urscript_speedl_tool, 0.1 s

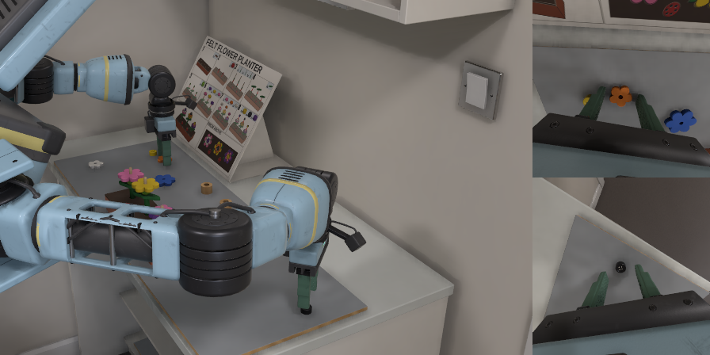R 85 732 1026, 0 100 0, -28 0 -96, 48. L -260 761 1676, 0 100 0, 34 0 -94, 54. Base. Camera 784, 1 44 90, 100 -1 0

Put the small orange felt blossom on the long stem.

speedl(in_tool([0.000, 0.000, 0.000, 0.00, 0.00, 0.00]), a=5) # right
rq_move(145) # right
speedl(in_tool([0.000, 0.000, 0.000, 0.00, 0.00, 0.00]), a=5) # left
rq_move(141) # left
set_base([0.000, 0.000, 0.00])
